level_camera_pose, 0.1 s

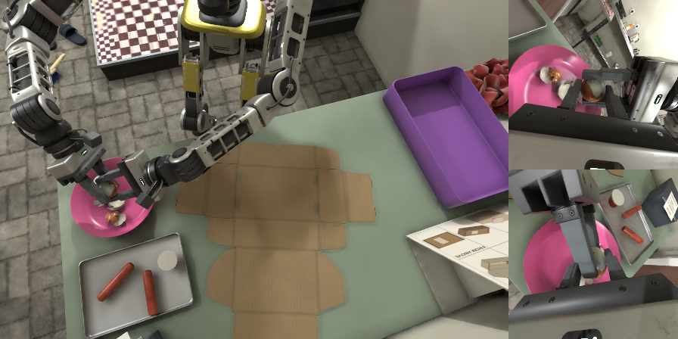R -316 619 172, 39 77 -51, -5 -54 -84, 40. L -313 611 177, -92 35 -17, -37 -66 65, 42. Base. Camera 1498, 4 94 35, 100 -4 0
R421655293539577449495446416040 L422653294408535483463434565042 B500500500

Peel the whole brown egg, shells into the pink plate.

R419655293538577449495446416035 L422653294408534484464434566035
